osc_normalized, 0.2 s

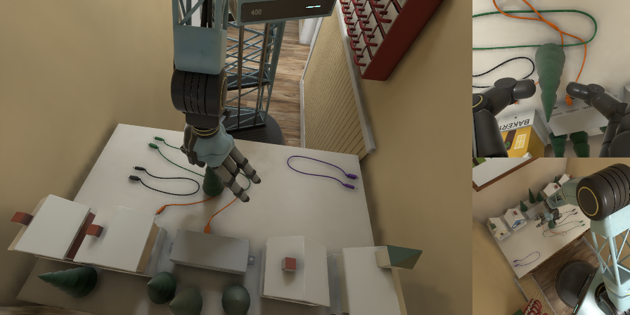R 612 -302 139, 0 0 -100, 70 72 0, 40, tips 0 -33 158, 30 125 157, 0 31 160, -30 123 159. Base. Camera 923 -321 676, -52 15 -84, 24 97 2

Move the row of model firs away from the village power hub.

[-0.005, -0.003, -0.006, 0.012, 0.007, -0.014, 0.57, 0.000, 0.027, 0.000, 0.000, 0.000, 0.000, 0.000, -0.030, 0.001, 0.000, 0.000, 0.000, 0.000, 0.000, 0.000]
